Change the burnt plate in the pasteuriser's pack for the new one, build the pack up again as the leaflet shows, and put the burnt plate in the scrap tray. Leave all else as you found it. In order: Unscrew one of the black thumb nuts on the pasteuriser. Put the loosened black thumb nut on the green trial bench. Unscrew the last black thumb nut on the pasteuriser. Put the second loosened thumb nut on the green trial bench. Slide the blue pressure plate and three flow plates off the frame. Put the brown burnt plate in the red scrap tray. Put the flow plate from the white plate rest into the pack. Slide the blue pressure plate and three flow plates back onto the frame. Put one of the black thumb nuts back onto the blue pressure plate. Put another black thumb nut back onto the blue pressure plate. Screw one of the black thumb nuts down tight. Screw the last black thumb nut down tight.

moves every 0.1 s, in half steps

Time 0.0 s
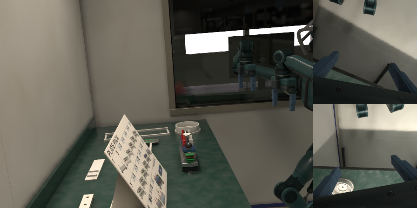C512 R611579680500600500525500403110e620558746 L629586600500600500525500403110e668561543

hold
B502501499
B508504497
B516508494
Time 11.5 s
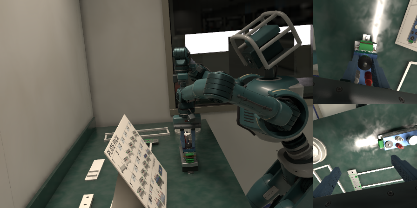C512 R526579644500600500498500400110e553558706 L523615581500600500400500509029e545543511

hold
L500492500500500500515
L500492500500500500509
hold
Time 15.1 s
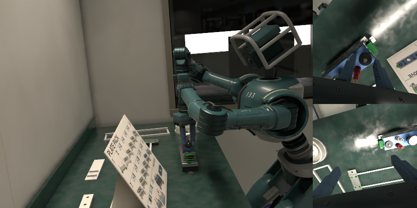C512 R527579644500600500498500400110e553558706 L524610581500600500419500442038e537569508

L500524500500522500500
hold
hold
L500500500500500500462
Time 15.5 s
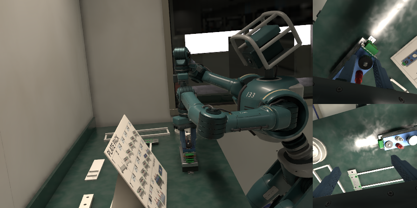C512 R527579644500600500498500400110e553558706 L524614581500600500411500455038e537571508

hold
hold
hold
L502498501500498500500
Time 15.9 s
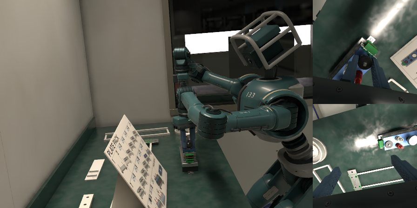C512 R526579644500600500498500400110e553558706 L523614581500600500411500455029e537571508

L502498501500484500500
L502498501500466500500
L502498501500434500500e503486499
L502498501500404500500
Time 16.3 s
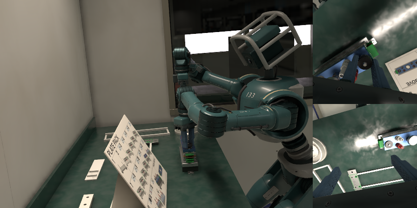C512 R526579644500600500498500400110e553558706 L523614581500600500434500425029e537570507

L502498501500392500500
L502500501500390500500
L502498501500388500500
L502498501500388500500e503484499
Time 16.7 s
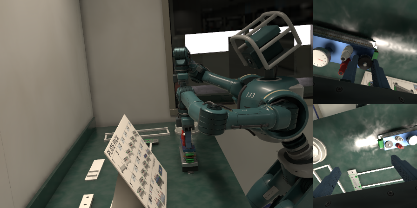C512 R526579644500600500498500400110e553558706 L524614580500600500501500400029e538568507

L502498501500388500500
L502498501500388500500
L502498501500390500500
L501496503500390500500e504482501
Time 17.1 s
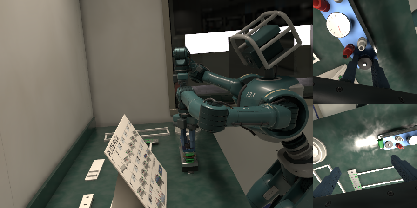C512 R526579644500600500498500400110e553558706 L524614580500600500582500442029e538565507

L501496503500390500500
L501496503500390500500
L501498503500390500500
L501498503500390500500e504480501
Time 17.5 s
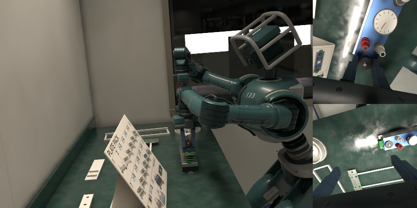C512 R527579644500600500498500400110e553558706 L524614580500600500598500521029e539562507

L499498502500388500500
L499498502500388500500
L499498502500390500500
L499498502500390500500
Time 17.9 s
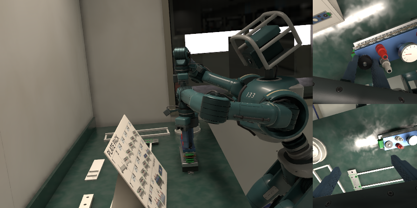C512 R527579644500600500498500400110e553558706 L524614581500600500549500587029e540559507

L499498502500390500500e506478502
L499500502500390500500
L499500502500390500500
L499500502500392500500
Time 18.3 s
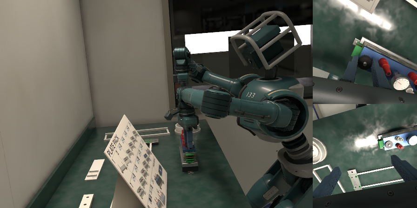C512 R527579644500600500498500400110e553558706 L524614581500600500468500595029e541555508

L499500502500392500500
L499500502500390500500
L499500502500390500500e506474506
L499500502500394500500
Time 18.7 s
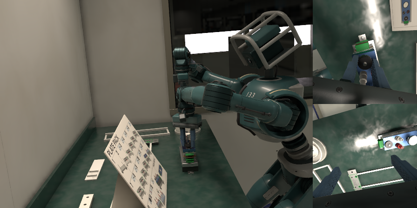C512 R527579644500600500498500400110e553558706 L524614581500600500408500540029e542550508

L500498500500422500500
L500496500500452500500
L500496500500478500500
L502496501500492500500
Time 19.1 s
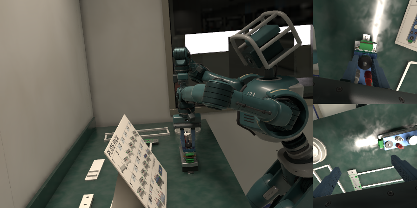C512 R526579644500600500498500400110e553558706 L523614581500600500400500509029e543548509

hold
hold
L500496500500502500515
L500496500500502500509
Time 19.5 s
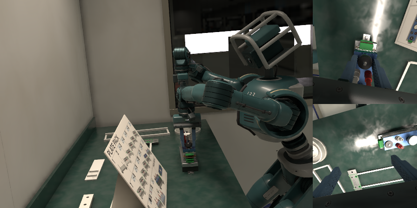C512 R526579644500600500498500400110e553558706 L523614581500600500400500509033e543548509

hold
hold
L500498500500502500500
L500484500500514500500
L501472498500534500500
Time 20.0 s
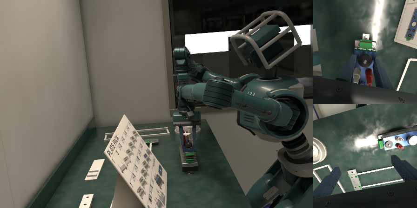C512 R527579644500600500498500400110e553558706 L523612581500600500401500514038e543547509

L501480498500566500500
L500496500500594500500
L499502502498608499500
L499500502500610500500
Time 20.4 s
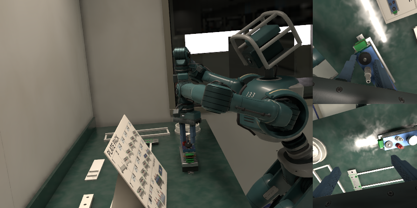C512 R527579644500600500498500400110e553558706 L524609581500600500437500578038e542551508

L500500500500610500500e494514498
L501500498500610500500
L500500500500610500500
L500500500500608500500
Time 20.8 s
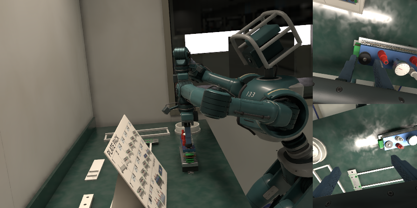C512 R527579644500600500498500400110e553558706 L524609581500600500505500600038e541555508

L500500500500610500500
L500500500500610500500
L500500500500610500500e498512499
L500500500500610500500
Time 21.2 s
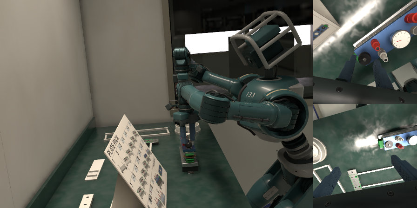C512 R527579644500600500498500400110e553558706 L524609581500600500584500555038e540558507

L500498500500610500500
L499500502500610500500
L500500500500612500500
L502500501500610500500e498510499
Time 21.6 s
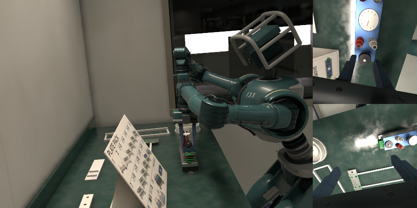C512 R527579644500600500498500400110e553558706 L524609581500600500596500474038e538562508

L500500500500608500500
L500500500500608500500
L500502500500608500500
L500502500500610500500
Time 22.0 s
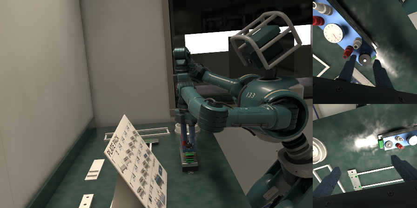C512 R527579644500600500498500400110e553558706 L524609580500600500546500411038e538565508

L500500500500610500500e497508501
L500500500500610500500
L500500500498610499500
L500500500498610499500
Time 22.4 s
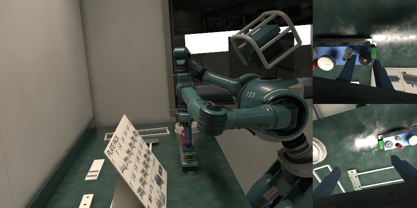C512 R527579644500600500498500400110e553558706 L524609581500600500474500404038e537568508

L500500500500608500500
L500504500500602500500
L501518498500578500500e501510498
L503530499500550500500
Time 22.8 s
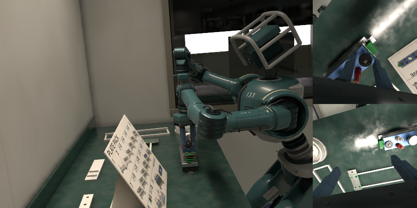C512 R527579644500600500498500400110e553558706 L524611581500600500416500446038e537571508

L503522499500524500500
hold
L500500500
L500500500500500500462
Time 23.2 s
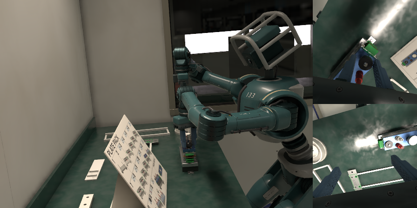C512 R527579644500600500498500400110e553558706 L524614581500600500411500455037e537572508

hold
L500500500
hold
L502500501500496500500
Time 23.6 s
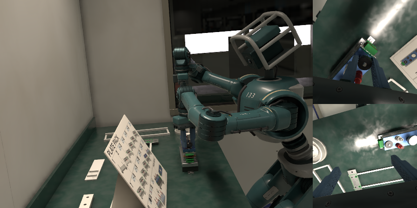C512 R526579644500600500498500400110e553558706 L524614580500600500411500455029e537572508

L502498501500484500500
L501498503500466500500
L501498503500434500500
L501498503500406500500
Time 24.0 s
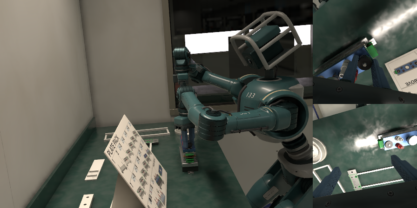C512 R526579644500600500498500400110e553558706 L524614580500600500427500431029e537572508

L501498503500392500500
L499498502500390500500
L500498500500390500500e503486499
L500500500500390500500
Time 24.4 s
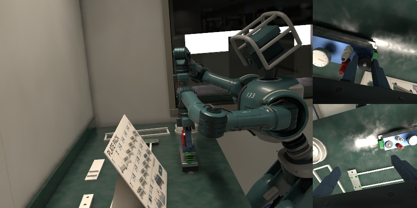C512 R527579644500600500498500400110e553558706 L524614580500600500511500401029e537570508

L500498500500390500500
L500498500500388500500
L500498500500390500500
L501498498500392500500e503484497
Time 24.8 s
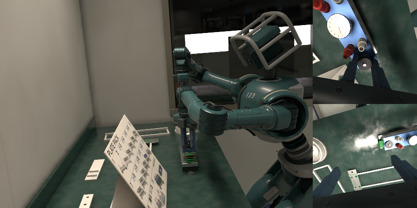C512 R526579644500600500498500400110e553558706 L524614581500600500581500442029e537568508

L501500498500390500500
L501500498500388500500
L503500499500388500500
L503500499500390500500
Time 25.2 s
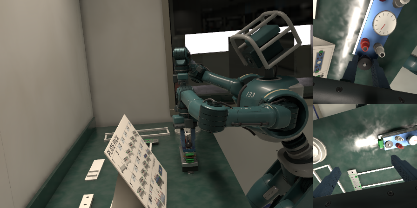C512 R526579644500600500498500400110e553558706 L524614581500600500599500511029e538565507

L503500499500390500500e504482499
L504500499500392500500
L504500499500390500500
L505500497500392500500
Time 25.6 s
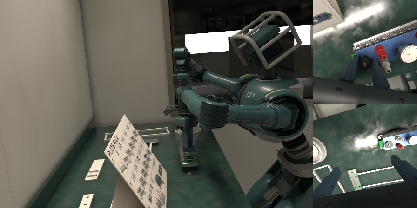C512 R526579644500600500498500400110e553558706 L524614581500600500549500587029e539562507

L504500499500392500500
L504500499500390500500e504480501
L504500499500392500500
L504500501500392500500
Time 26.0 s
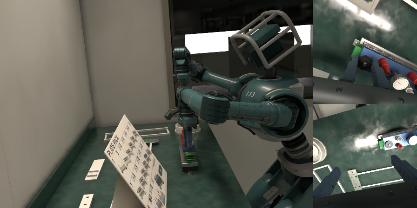C512 R526579644500600500498500400110e553557706 L523614581499600500478500598029e540559507

L504500501501390498500
L504500501501390498500
L503502503501392498500e505480504
L503502503501396498500
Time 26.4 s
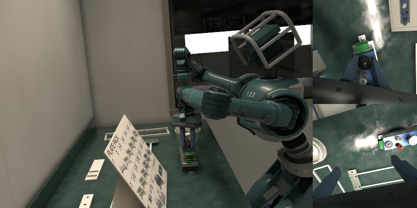C512 R527579644500600500498500400110e553558706 L523613581500600500408500540029e541555507

L503500505500420500500
L503498505500450500500
L503498505503478499500
hold
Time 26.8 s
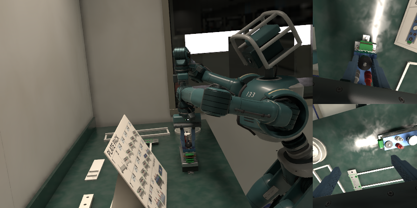C512 R526579644500600500498500400110e553558706 L523613580500600499400500508029e541553508

hold
L501498504500502500515
L501498504500502500509
hold
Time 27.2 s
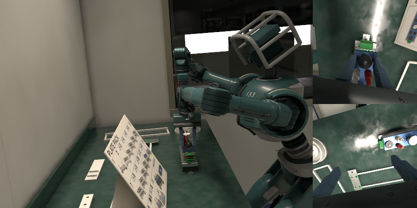C512 R527579644500600500498500400110e553558706 L524613581499600499400499509038e541553508

L500500500503500499500
L500498500503502499500
L500484500500516500500
L500472500500534500500
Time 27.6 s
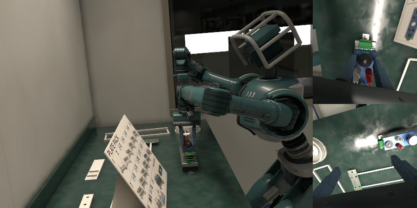C512 R527579644500600500498500400110e553558706 L523611581500600500402500518038e541553508

L500478500500566500500
L501492498500594500500
L500500500500606500500
L500502500500612500500
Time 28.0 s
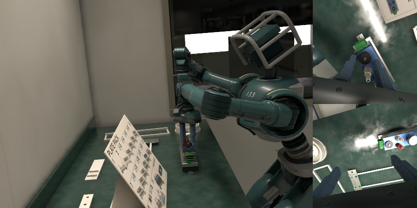C512 R527579644500600500498500400110e553558706 L524609581500600500437500578038e541555507

L500502500500610500500e496512501
L500500500500608500500
L502500501500610500500
L502500501500610500500
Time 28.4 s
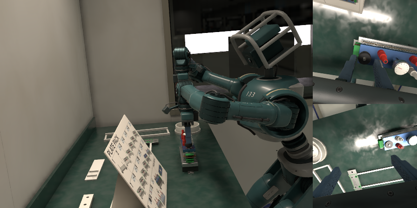C512 R527579644500600500498500400110e553558706 L524609581500600500505500600038e539559507

L500500500500610500500
L500500500500610500500
L500500500500608500500
L500500500500610500500e498510499
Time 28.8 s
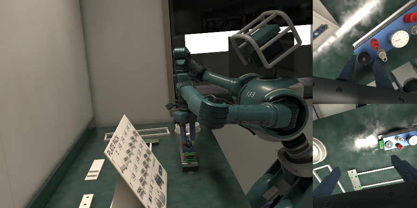C512 R527579644500600500498500400110e553558706 L524609581500600500577500563038e538563508

L500500500500610500500
L499500502500608500500
L499500502502610501500
L500502500500608500500
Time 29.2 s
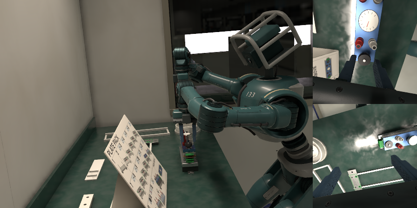C512 R527579644500600500498500400110e553558706 L524609581500600500597500475038e538566508

L499500497500610500500
L498500499500610500500e497508501
L500500500500608500500
L500502500500610500500
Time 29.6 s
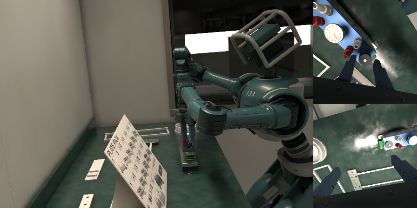C512 R527579644500600500498500400110e553557706 L524609581500600500546500411038e537568508

L500502500500610500500
L500500500500610500500
L500500500500608500500e502492501
L499500502500608500500e504480499
